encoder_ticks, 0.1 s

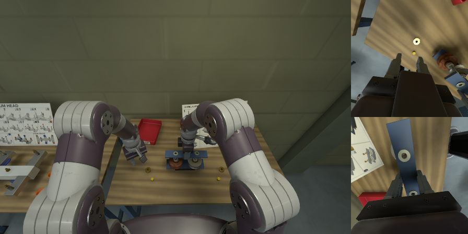R joints -19 23 28 93 0 36 -71, 437 -61 176, 0 1 -100, -100 1 0, 40. L joints -1 13 35 103 1 28 28, 403 180 169, 1 -1 -100, 46 -89 1, 43. Torso joints 806. Base. Camera 26 0 836, 72 -1 -70, -1 -100 0
1835,2310,2365,3108,2051,2452,1237,40,2033,2200,2443,3222,2055,2369,2371,43,806,0,0,2048

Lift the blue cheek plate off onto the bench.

1826,2280,2385,3150,2053,2422,1246,30,2033,2200,2443,3222,2054,2368,2371,43,807,0,0,2048
